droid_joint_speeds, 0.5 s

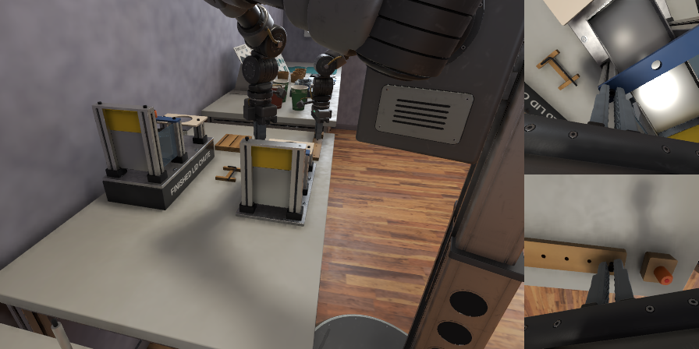R joints 85 60 -122 90 -54 -3 -98, 453 -504 835, 0 -1 -100, 62 -79 1, 9. L joints 105 -12 -122 92 -54 13 -105, 459 -45 960, 0 0 -100, -87 49 0, 9. Torso joints 806. Base. Camera 14 666 1301, 46 -75 -47, -85 -53 1

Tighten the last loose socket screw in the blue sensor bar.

[0.00, 0.00, 0.00, 0.00, 0.00, 0.00, 0.00, 1.00, 0.12, -0.07, -0.18, 0.04, 0.24, 0.08, -1.87, 1.00, -0.001, 0.000, 0.000, 0.000]
